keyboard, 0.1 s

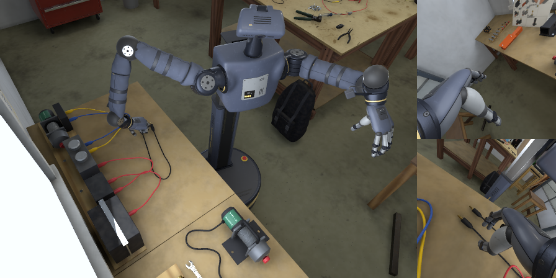R -291 1177 948, -5 100 7, 81 0 58, 35, tips 15 22 124, 24 72 126, 6 71 126, -10 40 66, -22 39 60. L 577 788 625, 0 100 0, -36 0 93, 96, tips 15 12 123, 21 -106 124, 4 -106 125, -13 -107 122, -28 -104 102. Base. Camera 1248, 4 79 61, 100 -5 0

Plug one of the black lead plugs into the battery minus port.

R> f7 w14 e3
